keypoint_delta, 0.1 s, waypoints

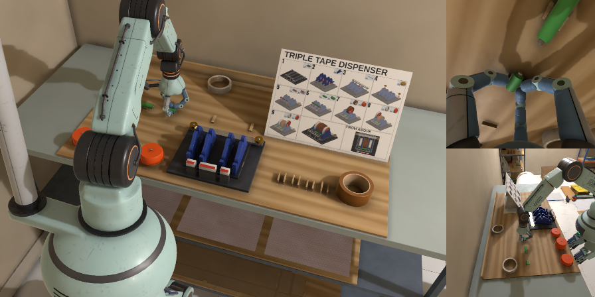R -150 1018 1268, 0 100 0, 28 0 96, 15, tips 0 -30 133, 8 5 130, -7 4 131. Base. Camera 1035, 2 69 72, 100 -3 0

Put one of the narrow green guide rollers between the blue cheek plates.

R500500499502501508498501496t500501500i497498502m503498502 B500500500
